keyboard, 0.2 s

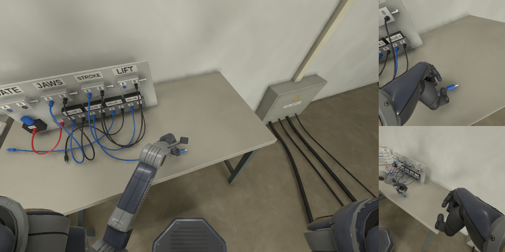R 473 241 272, -45 90 1, -51 -26 82, 10, tips 17 29 106, 18 64 108, 6 44 74, -10 40 66, -21 39 59. L -57 614 347, 36 93 10, 28 0 -96, 10, tips 18 -29 106, 18 -64 108, 6 -44 74, -10 -40 66, -21 -39 59. Base. Head 0 52. Camera 1512, 0 79 61, 100 0 0

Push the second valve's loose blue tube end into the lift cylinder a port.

R> d1 x1 L> x1
